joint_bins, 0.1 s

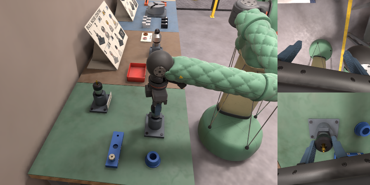R joints 83 -22 75 98 96 103 -12, 759 -532 121, 0 0 -100, 89 46 0, 41. L joints 105 39 -84 116 -73 99 -101, 636 78 278, 0 0 -100, 0 -100 0, 110. Torso joints 615. Camera 1250 -420 677, -68 -26 -69, -35 94 -1

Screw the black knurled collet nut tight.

129 128 129 128 127 127 158 81 128 128 128 128 128 128 128 255 128
